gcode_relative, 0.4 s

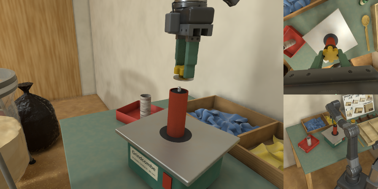R 464 -252 286, 0 0 -100, -70 -72 0, 41. Camera 84 -404 377, 77 54 -35, 58 -82 1

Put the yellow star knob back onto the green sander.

G91 G1 X-3.0 Y4.7 Z-11.1 A0.0 B0.0 C0.0 S30.7
